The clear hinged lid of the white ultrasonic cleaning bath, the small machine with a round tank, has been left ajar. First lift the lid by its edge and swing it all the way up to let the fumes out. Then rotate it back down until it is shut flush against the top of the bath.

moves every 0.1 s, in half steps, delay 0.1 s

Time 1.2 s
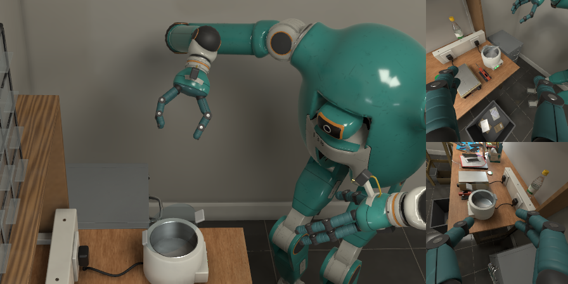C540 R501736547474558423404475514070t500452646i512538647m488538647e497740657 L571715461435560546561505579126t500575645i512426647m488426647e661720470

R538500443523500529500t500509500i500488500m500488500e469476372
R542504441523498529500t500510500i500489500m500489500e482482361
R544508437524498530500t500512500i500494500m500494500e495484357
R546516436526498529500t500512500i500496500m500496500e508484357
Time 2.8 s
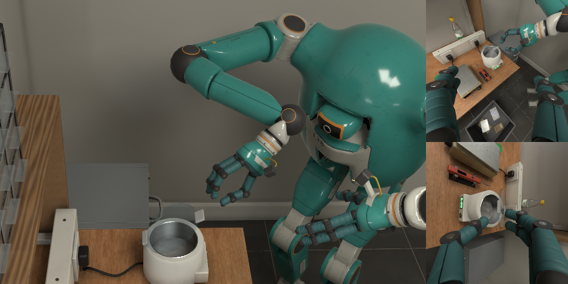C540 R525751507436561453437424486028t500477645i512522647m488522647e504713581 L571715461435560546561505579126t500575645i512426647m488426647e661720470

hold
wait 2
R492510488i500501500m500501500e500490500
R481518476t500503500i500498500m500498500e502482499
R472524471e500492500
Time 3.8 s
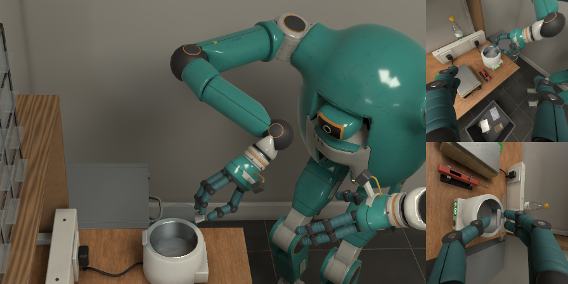C540 R518757500436561453437424486022t500480645i512519647m488519647e503713581 L571715461435560546561505579126t500575645i512426647m488426647e661720470

R483512497t500504500i500495500m500495500
R493506499
Rt500503501
Rt500503501i500495500m500495500
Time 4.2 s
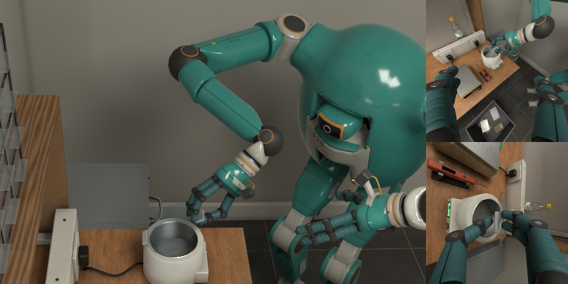C540 R514760499437561453437424486013t500485645i512514646m488514646e502714582 L571715461435560546561505579126t500575645i512426647m488426647e661720470

Rt500504500i500495500m500495500
R500500500t500505500i500495500m500495500
Rt500505500i500495500m500495500
R500498500t500500499i500500499m500495500
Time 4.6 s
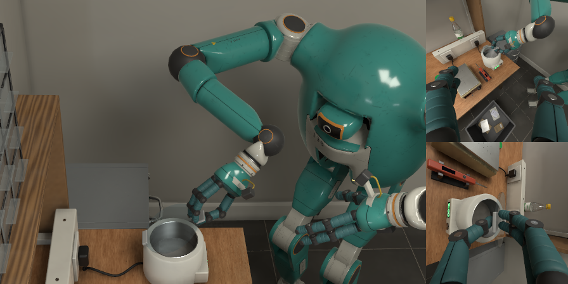C540 R514760499437561453437424486005t500488646i512510647m488509647e502714582 L571715461435560546561505579126t500575645i512426647m488426647e661720470

Rt500503499i500497499m500498499
Rt500507496i500495497m500496497
Rt500511496i500493498m500495497
hold
Rt500509496i500494498
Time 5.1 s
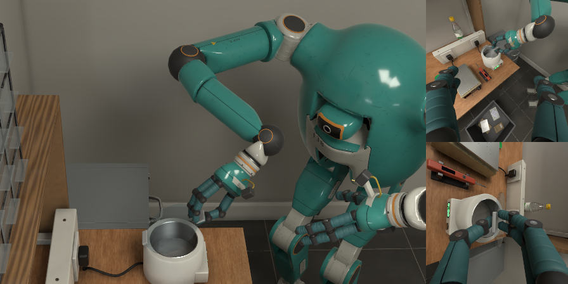C540 R514760499437561453437424486003t500489645i512509647m488508646e502714582 L571715461435560546561505579126t500575645i512426647m488426647e661720470

R497494499i500493497
R491484500497502495500
R477468498492506488500
R462454497489510483500
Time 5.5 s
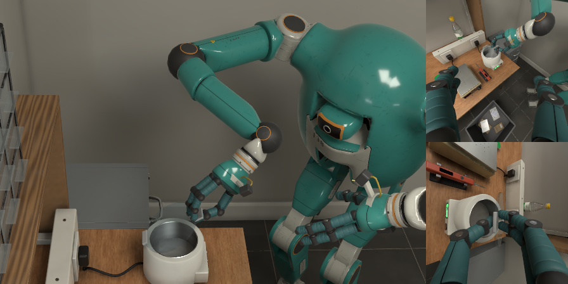C540 R512757499438562452435425488002t500489645i512509647m488508646e502713583 L571715461435560546561505579126t500575645i512426647m488426647e661720470

R449448497489512479500
R439448495490514476500
R429456493493518477500t500504499i500496499m500497499
R420464493493520477500t500499500i500499500m500499500
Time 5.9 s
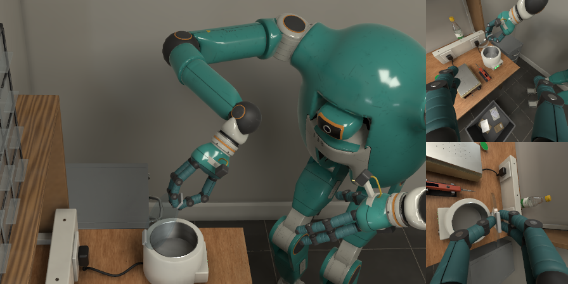C540 R501747498444568453423437501002t500491645i512510647m488509647e498709590 L571715461435560546561505579126t500575645i512426647m488426647e661720470

R419476494495520478500t500498501i500501500m500501500
R420492493498518479500t500496500i500502499m500502499
R432504494500516482500t500499500i500499499m500499499
R444510495501514484500t500498500i500500499m500500499
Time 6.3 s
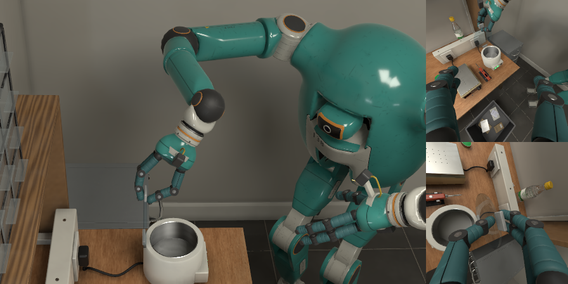C540 R483742496450577459414451514008t500488645i512512647m488512647e497708593 L571715461435560546561505579126t500575645i512426647m488426647e661720470

R458510497501512488500t500492500i500507499m500508499
R472510498503508492500t500490501i500509499m500509499
R486506498t500489501i500509499m500510499
R496500500500502500500t500493500i500503500m500504500
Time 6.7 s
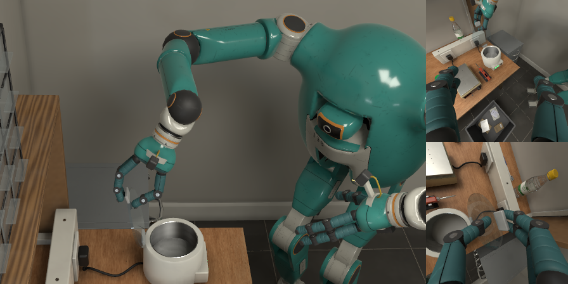C540 R476744495454581464411459520021t500480645i512518646m488518646e498709590 L571715461435560546561505579126t500575645i512426647m488426647e661720470

Rm500500501
Rt500501500
Rt500504500i500498500m500498500
Ri500499500
R509496500t500503500
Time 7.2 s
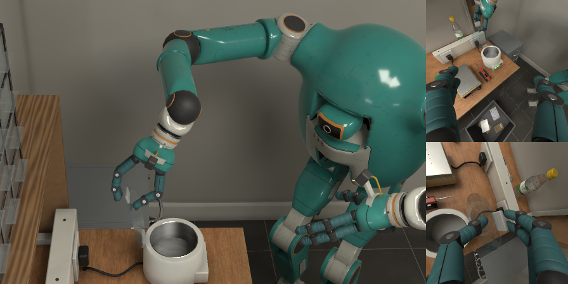C540 R475744495454581464411458520026t500477645i512520646m488520647e498709590 L571715461435560546561505579126t500575645i512426647m488426647e661720470

R527490500499496503500
R544488503497492508500
R556492505497488513500
R565500505500484518500
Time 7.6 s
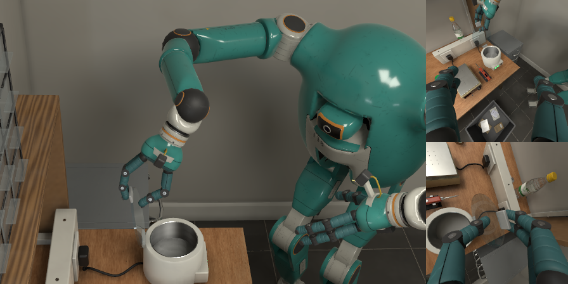C540 R481743496452579462412456518023t500479645i512519646m488519646e498708591 L571715461435560546561505579126t500575645i512426647m488426647e661720470

R575510507500482522500
R580522507503480523500
R581532509505480524500
R578540508508480525500
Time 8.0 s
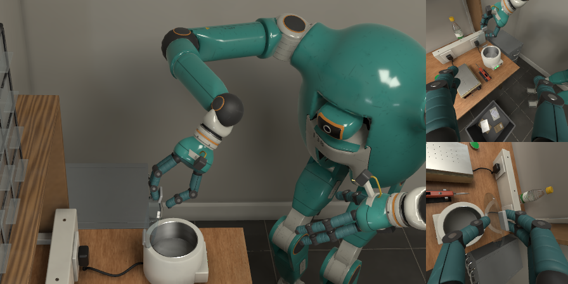C540 R497745497446571455419442507023t500480645i512519646m488519646e498708591 L571715461435560546561505579126t500575645i512426647m488426647e661720470

R572550506510482524500
R563560504513484525500
R556566505514486524500
R545566504514490524500
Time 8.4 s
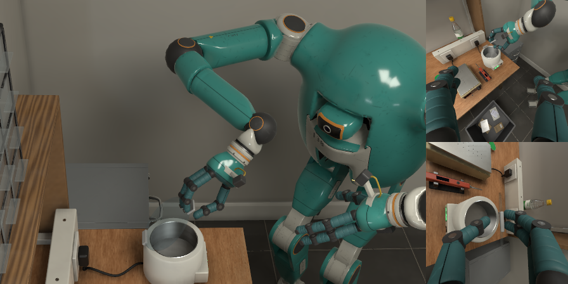C540 R514757499438562452433426489023t500480645i512519646m488519646e502714582 L571715461435560546561505579126t500575645i512426647m488426647e661720470

R533564503515492521500
R525560501513494518500
R518554500512496514500e528506466
R509544500511498512500e527492469
